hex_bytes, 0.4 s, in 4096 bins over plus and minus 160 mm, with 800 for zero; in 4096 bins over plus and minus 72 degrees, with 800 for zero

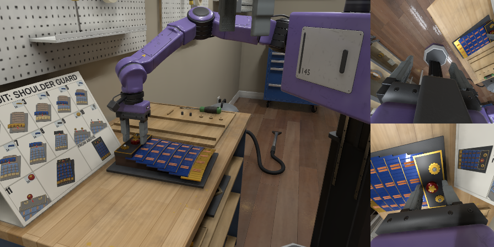R -158 387 866, 0 100 0, -95 0 30, 50. L 95 28 522, 0 100 0, -36 0 93, 94. Base. Camera 462, 0 36 93, 100 -1 0

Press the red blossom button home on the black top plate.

7EF8087688008008000BA800800800800800800000800800800
